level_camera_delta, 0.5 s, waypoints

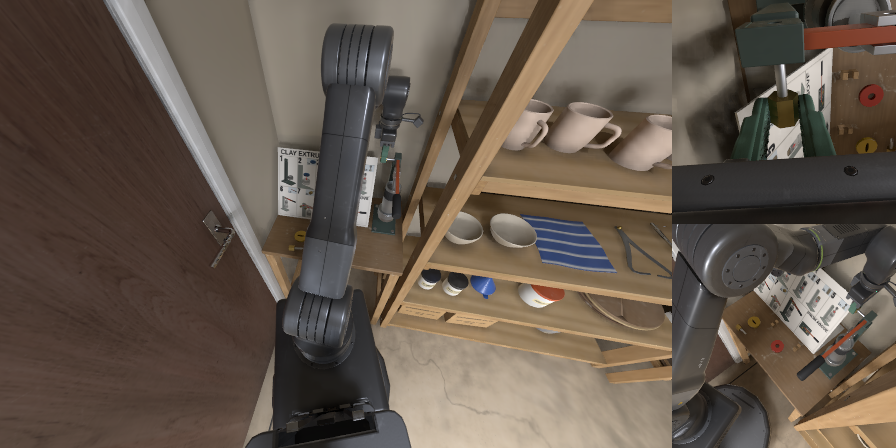R 177 489 718, 0 100 0, -17 0 -98, 23. Camera 794, 0 78 63, 100 0 0

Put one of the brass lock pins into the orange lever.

R511499498500500500478
